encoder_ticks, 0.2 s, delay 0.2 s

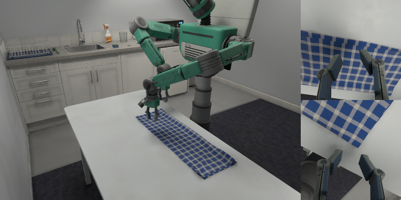R joints 108 1 43 121 -98 -42 94, 314 -61 92, 0 0 -100, 36 -93 0, 35. L joints 91 21 63 89 -89 -64 92, 515 128 96, -1 1 -100, 41 -91 -1, 36. Torso joints 373. Base. Camera 1057 1046 715, -45 -78 -43, -86 50 -1
3276,2060,2541,3420,935,1573,3121,35,3087,2283,2760,3065,1041,1324,3098,36,373,0,0,2048

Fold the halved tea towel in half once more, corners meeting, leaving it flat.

3266,2065,2543,3415,932,1569,3250,35,3053,2124,2788,2948,1060,1307,2989,36,376,0,0,2048
